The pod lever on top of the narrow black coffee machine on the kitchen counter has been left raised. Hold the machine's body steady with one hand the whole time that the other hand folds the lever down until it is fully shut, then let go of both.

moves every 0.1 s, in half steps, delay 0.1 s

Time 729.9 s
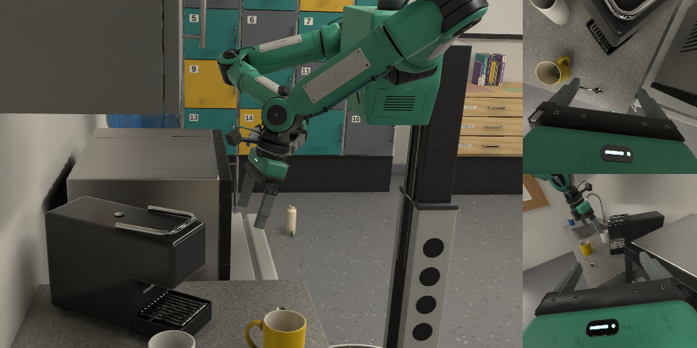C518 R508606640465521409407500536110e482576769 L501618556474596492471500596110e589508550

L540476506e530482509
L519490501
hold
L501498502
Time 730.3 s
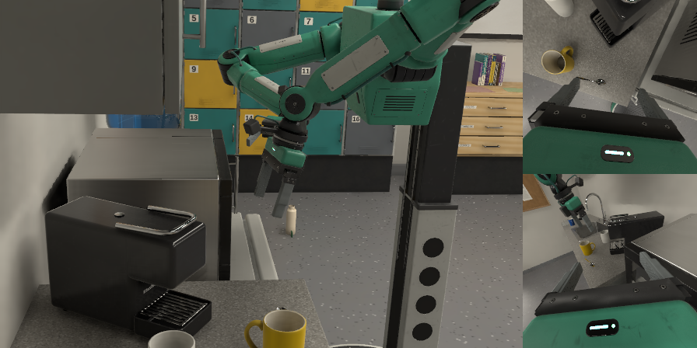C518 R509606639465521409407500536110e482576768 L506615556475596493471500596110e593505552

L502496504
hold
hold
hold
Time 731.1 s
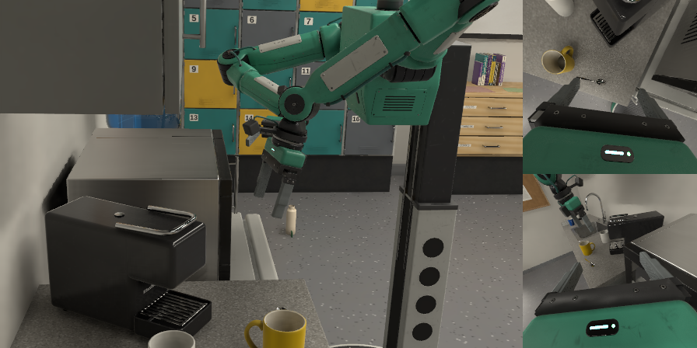C518 R508606639465521409407500536110e482576768 L506615556475597493471500596110e593505552

hold
hold
hold
hold
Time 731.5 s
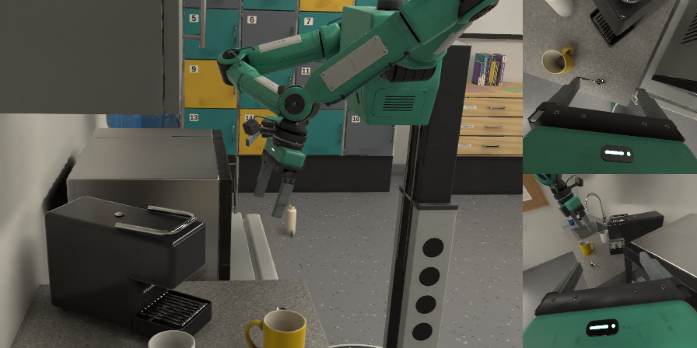C518 R509606639465521409407500536110e482576768 L506615556475597492471500596110e593505552

hold
hold
hold
hold
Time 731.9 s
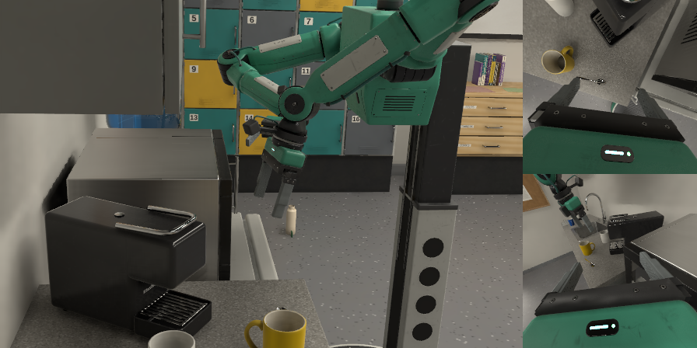C518 R508606639465521409407500536110e482576768 L506615556475597492471500596110e593505552

done
